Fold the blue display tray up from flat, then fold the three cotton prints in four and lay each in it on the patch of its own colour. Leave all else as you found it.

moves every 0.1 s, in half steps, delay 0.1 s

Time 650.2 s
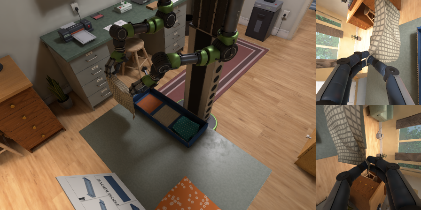C550 R422675455452558435457419459000t500495646i512505647m488506648e503641544 L458675417416552483543581541000t500505647i512494647m488495648e572641457

R518518500 L522516495
R529524497502500499500 L533522493502500499500
R531526497 L538524492
R534526497 L538524492500500497500
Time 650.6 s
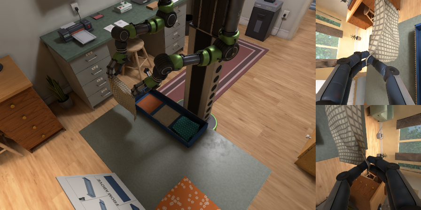C550 R426678454452559435457420459000t500495646i512505647m488506648e504641546 L463678415417553484543580541000t500505647i512494647m488495648e575641459

R531526497 L533526493500500497500
R519530497500500497500 L522530495
R503534500502500496500 L505534496502498496500
R487538500 L490536498
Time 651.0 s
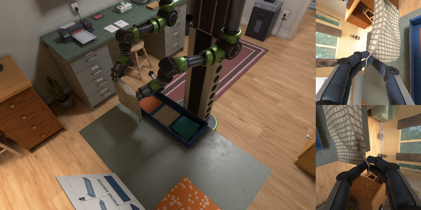C550 R430682453452560436456420459000t500495646i512505647m488506648e505641548 L467682414417554484544580541000t500505647i512494647m488495648e578641460

R476538499503498497500 L479538497502498496500
R469536497503498497500 L472534495503500497500
R464528494503500497500 L466530494503500497500
R461524494503500497500 L462524493503500497500
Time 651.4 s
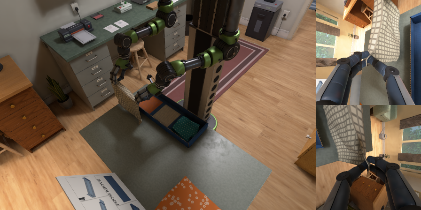C550 R426688452453561436455421457000t500495646i512505647m488506648e502641545 L463688413418555484545579543000t500505647i512494647m488495648e574641458

R459522492502500496500 L459522492502500496500
R459524492502500496500 L459522492502500496500
R458524491503500497500 L459522492502500496500
R460524490503500497500 L461524491503500497500
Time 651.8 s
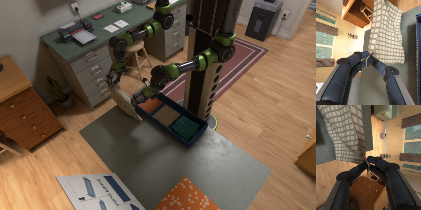C550 R419691450455563437454423456000t500495646i512505647m488506648e498641540 L456691411419557485546577544000t500505647i512494647m488495648e567641455

R461524488503500497500 L463524487503500497500
R464526486503500497500 L466526484503500497500
R466526484503500497500 L466526484
R466526484503500497500 L466526484502500496500
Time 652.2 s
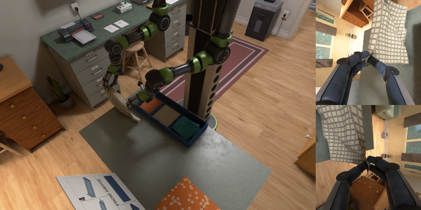C550 R414695448455564438453424455000t500495646i512505647m488506648e492641535 L451695409420558486547576545000t500505647i512494647m488495648e561641452

R466526484503500497500 L464526483
R464526483503500497500 L466526482502500496500
R464528483 L466526482503500497500
R466528482503500497500 L468526480503500497500
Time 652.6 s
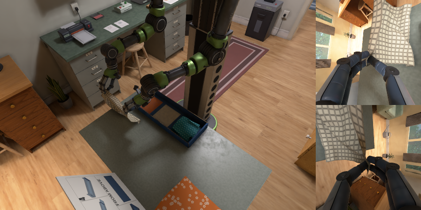C550 R408699445456566439452425454000t500495646i512505647m488506648e486640531 L445699406421559487548575546000t500505647i512494647m488495648e554640448

R469528479 L470528481503500497500
R471528478502500496500 L472528479502500496500
R472528479502500496500 L472528479502500496500
R472528479502500496500 L471528478502500496500
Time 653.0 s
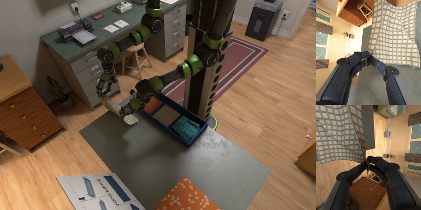C550 R403703441457567440451427453000t500495646i512505647m488506648e480638526 L441703402422561488550573547000t500505647i512494647m488495648e547638444

R473528481503500497500 L472526479503500497500
R480520486 L480518486
hold
hold
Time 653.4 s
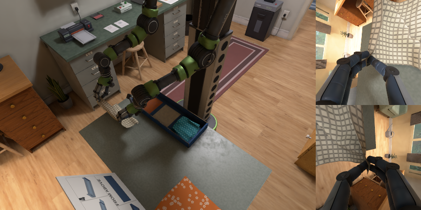C550 R400706438458569441450428452000t500495646i512505647m488506648e476637522 L437706399422562489550572548000t500505647i512494647m488495648e542636441

L500502503
hold
R498502504
hold
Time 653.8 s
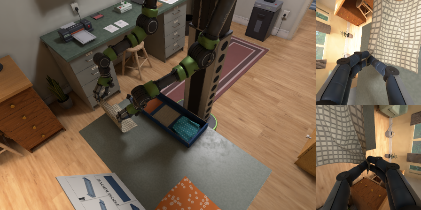C550 R400706438458569441450428452000t500495646i512505647m488506648e475637521 L437707399422562489550572548000t500505647i512494647m488495648e541636441

hold
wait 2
R500502503
hold
hold
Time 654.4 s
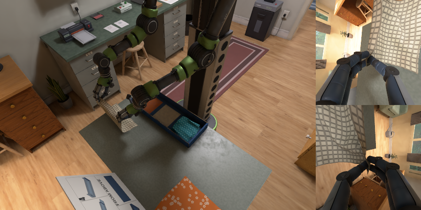C550 R400706438458569441450428452000t500495646i512505647m488506648e475637521 L437707399422562489550572548000t500505647i512494647m488495648e541636441

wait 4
R492504499 L490502498
R483504496500502500500 L481504493500502500500
R477506491 L471504488
R472508489 L470506486
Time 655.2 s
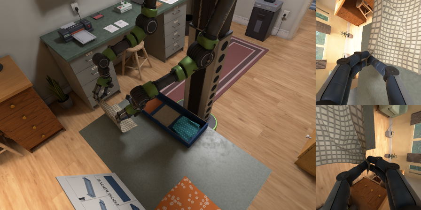C550 R398707437458569441450428453000t500495646i512505647m488506648e474636520 L435707398422562489550572548000t500505647i512494647m488495648e539635439

R471508488500502500500 L470506486499502498500
R471508488 L471508485
R473506486 L471508485
R473506486 L471508485
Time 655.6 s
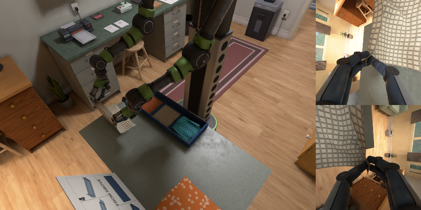C550 R394708435457569441449428453000t500495646i512505647m488506648e469634517 L430708395422562490551572547000t500505647i512494647m488495648e533632436

R473508486 L471508485
R473508486 L473508486
R479508491 L481506490
hold
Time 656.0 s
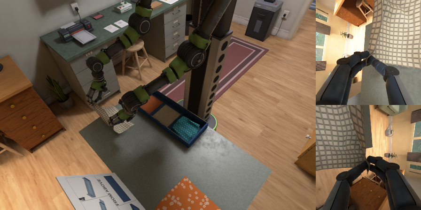C550 R389709432457569441449428453000t500495646i512505647m488506648e464631513 L426709392422562490551572547000t500505647i512494647m488495648e527628433

hold
hold
hold
hold
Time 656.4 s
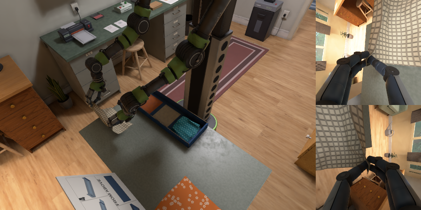C550 R389709432457569441449428453000t500495646i512505647m488506648e464631513 L425709392422562489551572547000t500505647i512494647m488495648e526628432

hold
hold
hold
hold
hold
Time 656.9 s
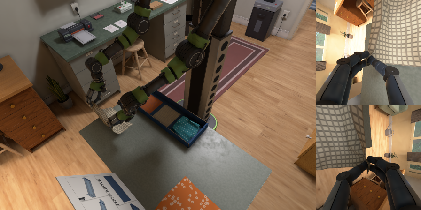C550 R389709432457569441449428453000t500495646i512505647m488506648e464631513 L425709392422562489551572547000t500505647i512494647m488495648e526628432

R506504510500500497500 L508506512502500499500
R513508515 L517510520
R518512521502498496500 L523512527
R521514524 L526512530502498499500
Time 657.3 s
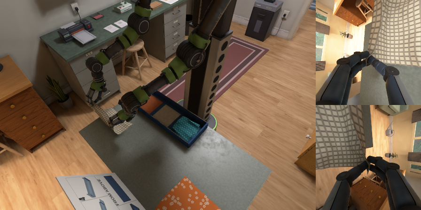C550 R391710434458569442448429453000t500495646i512505647m488506648e465632514 L427710394423563490552571548000t500505647i512494647m488495648e528629434

R521514524503498497500 L526514533
R522518526 L524516532502498499500
R521518524502498499500 L524518532502498499500
R521520524502496499500 L525518529503498497500
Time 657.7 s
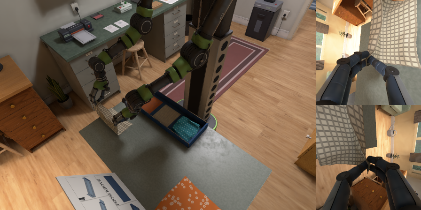C550 R394712437459571442448430451000t500495646i512505647m488506648e468633516 L431712399423563490551570549000t500505647i512494647m488495648e533632437

R521522524502496499500 L523520527503498497500
R519522523503496497500 L523522527503498497500
R519526523 L520524527503498497500
R519528523503498495500 L519526526503498497500
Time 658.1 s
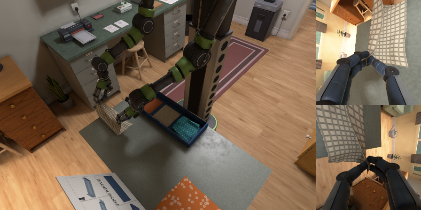C550 R398715441461572442448431449000t500495646i512505647m488506648e470635519 L435715403424565490552569551000t500505647i512494647m488495648e537634440

R518530521 L518528524503498497500
R517530520503500495500 L518532524505498496500
R516532518505500496500 L517534523
R514534517505500496500 L514534520503500495500
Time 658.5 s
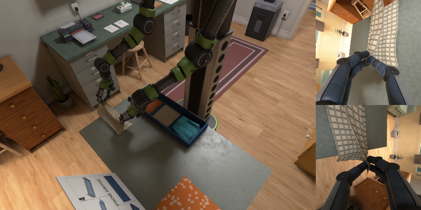C550 R401720443463574443447433448000t500495646i512505647m488506648e471635519 L438720406425566490552567553000t500505647i512494647m488495648e538635441

R513538515505500496500 L514536517503500495500
R512536514505500496500 L512534514503500495500
R506528510 L509526511
hold
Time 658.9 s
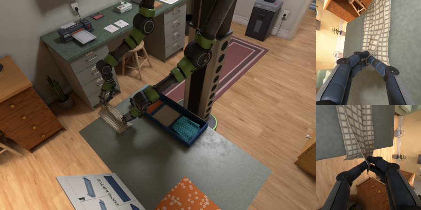C550 R403725445464576445445436446000t500495646i512505647m488506648e471635519 L440725408427568492554565554000t500505647i512494647m488495648e537634440

L501508504502500499500
hold
L500502503
hold
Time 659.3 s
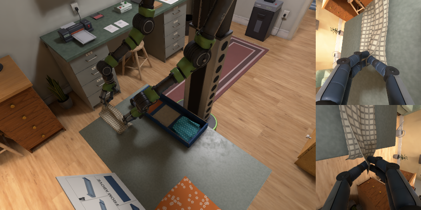C550 R403726446465576446445436446000t500495646i512505647m488506648e470635519 L441726408427568492554564554000t500505647i512494647m488495648e536634440

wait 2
R495490497498498501500 L495490497498500501500
R489478493497498503500 L491476492497500503500
R485468489495498504500 L486466486495500504500
R484466487495498504500 L483464486494500505500
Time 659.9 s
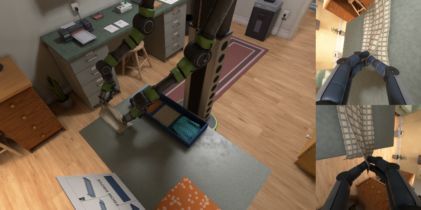C550 R402723445464575444446435446000t500495646i512505647m488506648e471635519 L440723407427567491554565554000t500505647i512494647m488495648e537634440

R483466486495500504500 L481464484
R480466483495500504500 L480466483495500504500
R479468481495500504500 L478466480495500504500
R479468481495500504500 L476470478495500504500
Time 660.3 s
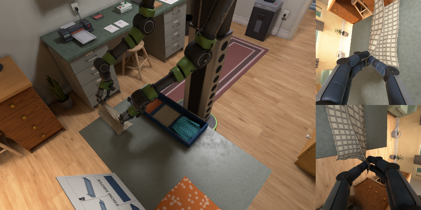C550 R399717442463573443448432448000t500495646i512505647m488506648e470635519 L437717404425565490552568552000t500505647i512494647m488495648e537634440

R476472481495502504500 L475472477495502504500
R475474479 L475474477
R473478478497502503500 L474476475497502503500
R474482475 L471478472
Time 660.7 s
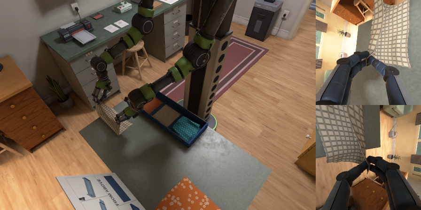C550 R395712438461571442449430450000t500495646i512505647m488506648e469634517 L432713400424564489551570550000t500505647i512494647m488495648e534633438

R471486475497502503500 L473486471497500503500
R471494475 L470492471
R471502475497502503500 L470502471497502503500
R472508476 L468506472
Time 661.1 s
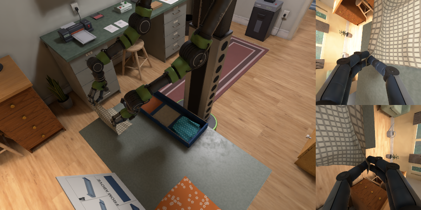C550 R391711434459570441449429451000t500495646i512505647m488506648e464631513 L428711395423562489550571549000t500505647i512494647m488495648e529630434

R476518481 L478518480
R487524490 L487524490
R502524506 L505522506
R516516518502498499500 L517516520500498497500
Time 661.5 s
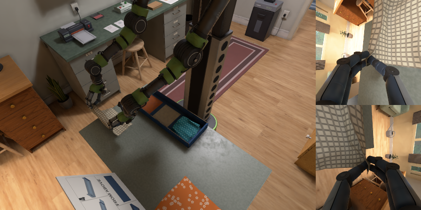C550 R388714431459569441449429452000t500495646i512505647m488506648e460628510 L425714392422562489550572548000t500505647i512494647m488495648e523626431

R525514529 L529512531
R527512532502498499500 L531510537503498497500
R530514532502498496500 L531512537
R527516529 L528516536503498497500
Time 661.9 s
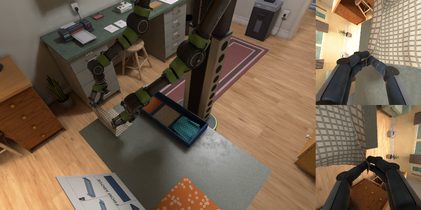C550 R392715435460570441449429450000t500495646i512505647m488506648e464631513 L430715397423563489551570550000t500505647i512494647m488495648e529630435

R526522530502498496500 L527520535
R525524529503498497500 L524524532502498496500
R525526529505498496500 L526526530503500497500
R522528526505498496500 L526528530505500496500
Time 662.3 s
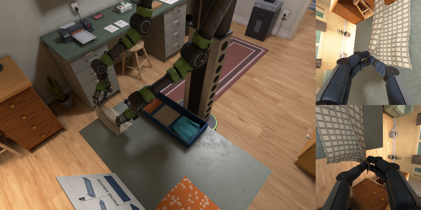C550 R397719439462572442448431449000t500495646i512505647m488506648e468633516 L434719401425565489552569551000t500505647i512494647m488495648e533632438

R522532526505500496500 L525530529505500496500
R521534524505500496500 L522532526506498495500
R519536523506500495500 L521536524505498493500
R517536520 L518536521505500493500
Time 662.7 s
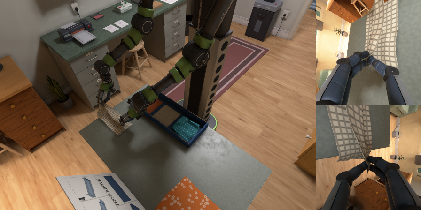C550 R400723443464574444447434447000t500495646i512505647m488506648e469634518 L438724405426567490553566553000t500505647i512494647m488495648e535633439

R512528514503500495500 L513528515
hold
R501508504
L500502503
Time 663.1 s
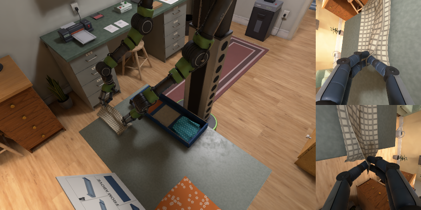C550 R402727445465576445446436446000t500495646i512505647m488506648e468634517 L440727407427568492554564554000t500505647i512494647m488495648e534633439

hold
R500502503
hold
R502504506 L501504504
R506510510502500499500 L505508509502500499500
R510514515 L509514513503500497500
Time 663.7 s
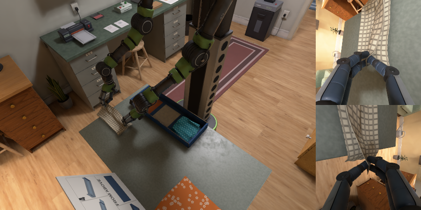C550 R402727445466576445445436446000t500495646i512505647m488506648e469634517 L440727407428568492554564554000t500505647i512494647m488495648e534633439

R511516517504502499500 L513516515
R513518518 L514518517503500497500
R514518517503500497500 L514518517503500497500
R513518515 L512514514
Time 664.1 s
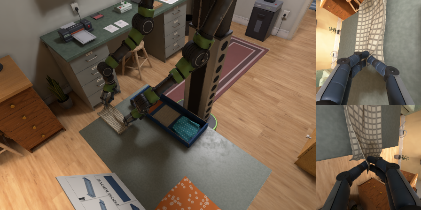C550 R404729447465577447445437445000t500495646i512505647m488506648e470634518 L442729409428569493555563555000t500505647i512494647m488495648e535633439

L506510510
hold
hold
hold
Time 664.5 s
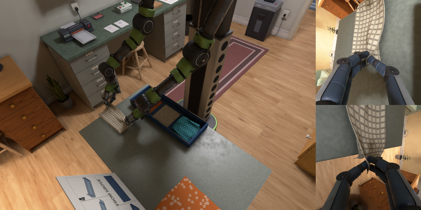C550 R406731449467578447444438444000t500495646i512505647m488506648e470635519 L443731410429570493555562556000t500505647i512494647m488495648e535633440

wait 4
R490492495 L493490495
R484482487498502501500 L487480488497500500500
R477472483497502503500 L480470480496500501500
R476470481495502504500 L478468480494502502500
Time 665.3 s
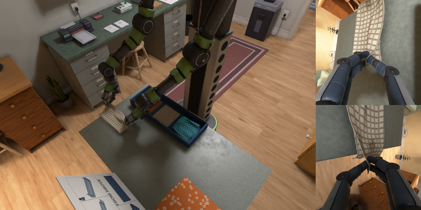C550 R404728447466577447444437445000t500495646i512505647m488506648e470634518 L441728409429570493555562555000t500505647i512494647m488495648e535633439

R476468481495500504500 L478466480495500504500
R476466478495500507500 L478466480494500505500
R478466480495500507500 L479466481494500505500
R478466480494500505500 L479466481494500505500
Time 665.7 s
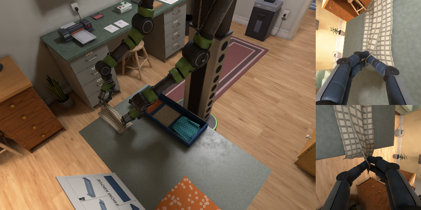C550 R401723444464575445446435447000t500495646i512505647m488506648e469634518 L438723405427568491554565553000t500505647i512494647m488495648e534633439

R478466480492500506500 L479466481494500505500
R478468480494500505500 L478466480492500506500
R475472477494500505500 L475470477
R472476476 L472474474495502504500
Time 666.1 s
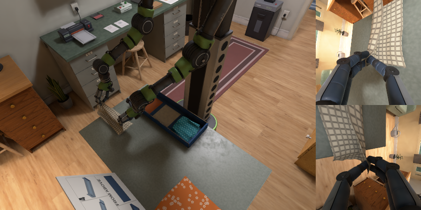C550 R397718440461572443448432449000t500495646i512505647m488506648e469634517 L435718402425565489552568551000t500505647i512494647m488495648e534633438

R471480475497502503500 L471478472497502503500
R471482475497502503500 L470482471
R470486473 L470486471497500503500
R470494473497502503500 L468492469
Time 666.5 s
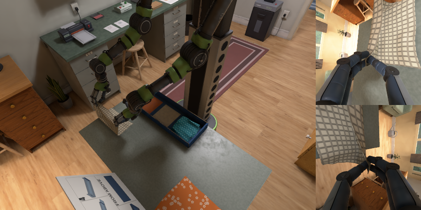C550 R393714436459570442449430451000t500495646i512505647m488506648e465631514 L430714397424564489552570550000t500505647i512494647m488495648e530630435

R470500473 L468500472497502503500
R473508478 L471506475
R487510490 L487510490
R504514507 L504512507500500500500
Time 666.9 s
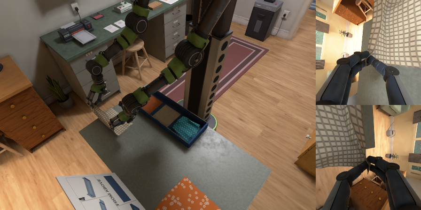C550 R388714431458569441449429452000t500495646i512505647m488506648e460628509 L425714392423563489551571548000t500505647i512494647m488495648e523625431

R518514521502498499500 L521512524502498499500
R529512531 L528510534502498499500
R528510534502498499500 L534512537503498497500
R530516535503498497500 L531514537
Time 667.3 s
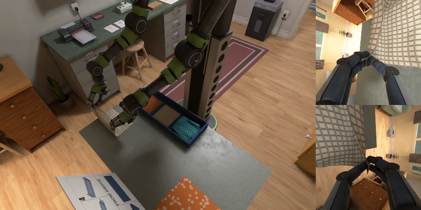C550 R391715434459570441449429451000t500495646i512505647m488506648e464631513 L428715395423563488551571549000t500505647i512494647m488495648e528629434

R526518530 L530518535503498497500
R526524530503498497500 L527522535
R525526529503500495500 L527526532503500495500
R526530530503500495500 L524526532503500495500
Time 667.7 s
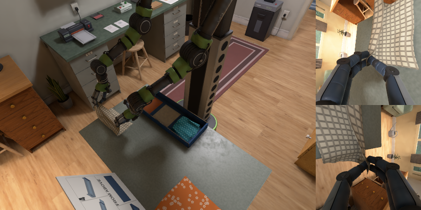C550 R395718438461571442449431449000t500495646i512505647m488506648e467633516 L433718400424564489551569551000t500505647i512494647m488495648e533632437

R523530527505500493500 L525530529505500493500
R525534526506500495500 L523534527506500495500
R521536524508500494500 L521536524508500494500
R518540521509500492500 L518540521509500492500
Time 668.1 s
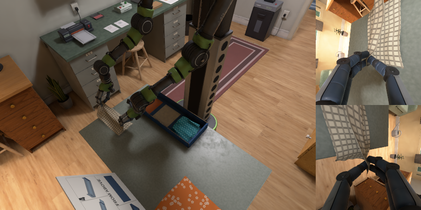C550 R399723443463574444446434448000t500495646i512505647m488506648e469634517 L437723405426567491553566553000t500505647i512494647m488495648e534633438

R516542518508500491500 L516540518508500491500
R513542515508500491500 L514540517508500491500
R510532512 L510530512506500492500
R505518509505500496500
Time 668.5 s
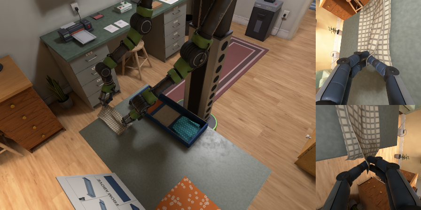C550 R402729445466578448443439445000t500495646i512505647m488506648e466632515 L440729407429571494556561556000t500505647i512494647m488495648e530631437

R501508504
hold
hold
hold
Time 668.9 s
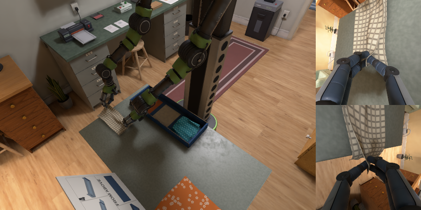C550 R403730446467579449443440444000t500495646i512505647m488506648e466632515 L440730408430572495557560556000t500505647i512494647m488495648e530630436

L500502503
hold
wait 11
R500500503t500506497i500495497m500494497 L500500503t500492495i500505497m500507496
Rt500497498i500503498m500503498 L500498503t500503498i500497499m500497498
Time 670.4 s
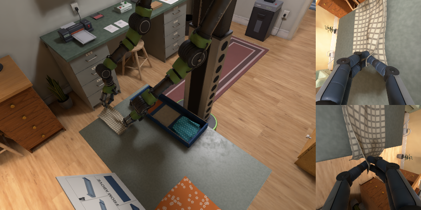C550 R403730446467579449443440444000t500495646i512505647m488506648e466632515 L440730408431572495557560556000t500505647i512494647m488495648e530630436

R500498503t500488499i500511499m500510499 L500496503t500512499i500490500m500489499
R498498501t500486500i500512500m500512500 Lt500514499i500488500m500487499
R498498501i500511501 Lt500512500m500488500
Ri500505500m500505500 L500500503t500506500i500495500m500494500
